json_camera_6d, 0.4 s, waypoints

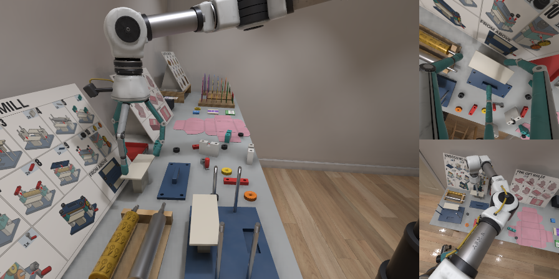R -189 40 556, -5 92 38, 4 -38 92, 101, tips 0 -76 199, 41 23 199, -41 23 199. Base. Camera 364, 5 -92 -38
{"arm": {"position": [-0.189, 0.040, 0.556], "rotation": [-0.998, -0.056, 0.017, 0.037, -0.380, 0.924], "gripper": 0.101, "thumb": [0.000, -0.076, 0.199], "index": [0.041, 0.023, 0.199], "middle": [-0.041, 0.023, 0.199]}, "base": [0.000, 0.000, 0.000]}

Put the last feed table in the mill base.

{"arm": {"position": [-0.190, 0.096, 0.581], "rotation": [-0.998, -0.057, 0.017, 0.037, -0.380, 0.924], "gripper": 0.101, "thumb": [0.000, -0.076, 0.200], "index": [0.042, 0.023, 0.200], "middle": [-0.042, 0.023, 0.200]}, "base": [0.000, 0.000, 0.000]}
